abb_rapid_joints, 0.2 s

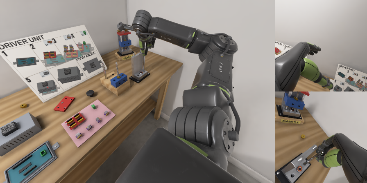R joints 138 80 -123 104 -123 98 -99, 430 -547 156, 4 -11 -99, 40 -91 11, 0, tips 16 41 124, 24 58 126, 6 51 124, -10 43 56, -22 42 50. L joints 104 56 -34 126 66 -93 106, 398 192 466, 65 -64 -41, -76 -54 -37, 96, tips 15 12 123, 21 -106 124, 4 -106 125, -13 -107 122, -28 -104 102. Torso joints 330. Base. Head -50 45. Camera 73 -63 441, 45 -54 -71, -76 -64 0
T_ROB_R: MoveAbsJ [138.1,80.1,-123.1,104.0,-123.3,98.5,-99.1], vmax, fine, tool0;
T_ROB_R: g_MoveTo 0.0;
T_ROB_R: Set_thumb [15.7,40.8,123.8];
T_ROB_R: Set_index [23.9,58.2,125.8];
T_ROB_R: Set_middle [5.8,51.1,124.2];
T_ROB_R: Set_ring [-10.4,42.9,55.7];
T_ROB_R: Set_little [-22.1,42.2,50.5];
T_ROB_L: MoveAbsJ [104.2,56.3,-33.8,126.5,66.1,-93.0,105.8], vmax, fine, tool0;
T_ROB_L: g_MoveTo 96.0;
T_ROB_L: Set_thumb [15.0,12.0,123.1];
T_ROB_L: Set_index [21.1,-105.6,124.2];
T_ROB_L: Set_middle [4.0,-106.2,125.3];
T_ROB_L: Set_ring [-12.6,-106.9,121.5];
T_ROB_L: Set_little [-28.2,-104.4,102.2];
Set_torso [330.3];
Set_base [0.0,0.0,0.0];
Set_head [-49.9,45.1];

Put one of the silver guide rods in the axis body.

T_ROB_R: MoveAbsJ [137.7,80.4,-123.2,104.3,-123.6,98.1,-98.8], vmax, fine, tool0;
T_ROB_R: Set_thumb [18.0,55.2,118.1];
T_ROB_R: Set_index [20.8,43.9,120.0];
T_ROB_R: Set_middle [6.1,51.4,124.4];
T_ROB_R: Set_ring [-10.7,43.2,55.6];
T_ROB_R: Set_little [-21.7,42.1,50.4];
Set_base [0.0,-0.2,0.0];
